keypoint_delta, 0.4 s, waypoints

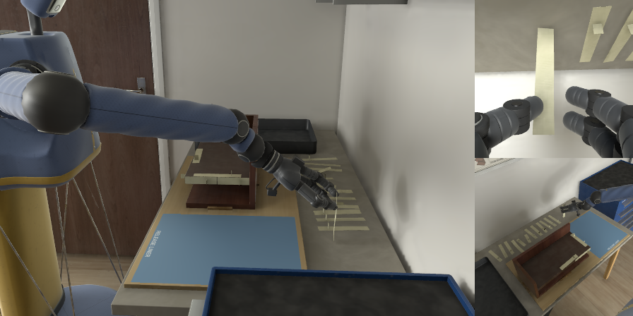R 250 522 1096, 82 57 -3, 9 -8 99, 23, tips 0 -23 176, 15 22 177, -15 22 177. Base. Camera 649, 0 34 94, 100 0 0

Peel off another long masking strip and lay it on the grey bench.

R550481500499500492501496508t500495502i500502501m500503501 B500500500
